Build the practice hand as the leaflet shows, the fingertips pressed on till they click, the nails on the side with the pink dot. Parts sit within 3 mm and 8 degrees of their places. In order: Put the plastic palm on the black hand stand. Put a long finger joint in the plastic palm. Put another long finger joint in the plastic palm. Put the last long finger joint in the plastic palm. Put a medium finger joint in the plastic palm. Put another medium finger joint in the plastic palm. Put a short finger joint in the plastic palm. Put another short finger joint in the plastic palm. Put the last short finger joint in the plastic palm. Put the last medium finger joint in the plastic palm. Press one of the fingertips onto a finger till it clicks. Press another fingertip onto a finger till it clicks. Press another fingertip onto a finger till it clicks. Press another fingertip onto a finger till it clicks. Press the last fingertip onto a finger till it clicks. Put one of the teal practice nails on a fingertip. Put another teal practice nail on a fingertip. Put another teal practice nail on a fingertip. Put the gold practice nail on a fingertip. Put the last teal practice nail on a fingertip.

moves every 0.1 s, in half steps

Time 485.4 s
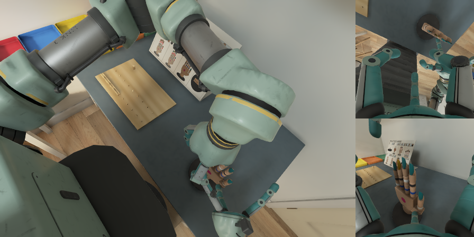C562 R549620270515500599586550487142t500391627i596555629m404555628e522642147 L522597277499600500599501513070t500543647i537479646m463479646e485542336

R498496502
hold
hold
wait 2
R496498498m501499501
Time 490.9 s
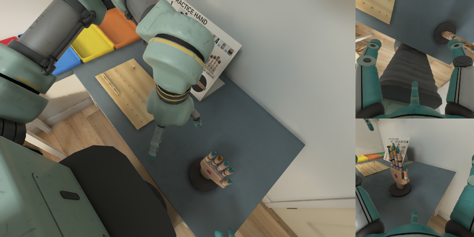C562 R558626237515500599586550487142t500391627i596555629m405555629e536595116 L500595295499600500599501513142t500582647i571459647m429459647e461543353

done
